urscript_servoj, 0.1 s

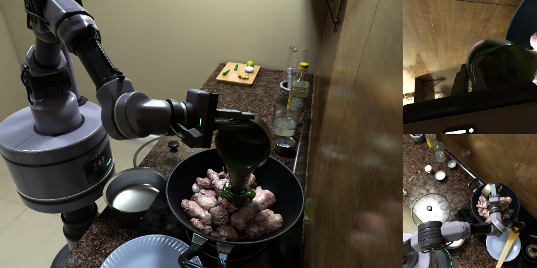R joints 31 39 84 61 82 -68, 664 -101 415, 69 67 -27, -2 -36 -93, 9. Torso joints 203. Camera 754 -688 764, -26 79 -55, 95 32 1
servoj([0.5462, 0.6822, 1.4638, 1.0568, 1.4325, -1.1797])
rq_move(235)
set_torso([0.203])

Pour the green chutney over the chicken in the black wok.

servoj([0.5917, 0.7571, 1.4219, 1.0787, 1.5843, -1.1994])
rq_move(254)
